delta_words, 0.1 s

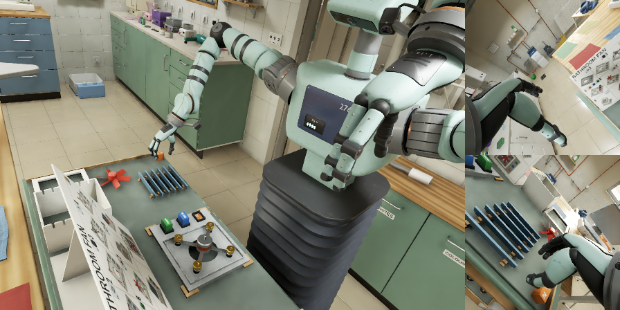R -173 591 954, 0 100 -1, -78 0 -63, 43, tips 13 12 104, 18 67 105, 4 67 105. L 151 144 263, 0 100 0, 76 0 65, 81, tips 13 10 103, 18 -89 104, 3 -90 105. Base. Camera 1512, 7 51 86, 99 -14 0

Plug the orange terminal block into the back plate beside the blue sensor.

R left 11 down 1 away 29 tipaway 1 cw 8 open 1t500499500i500500500 L right 0 B500500500
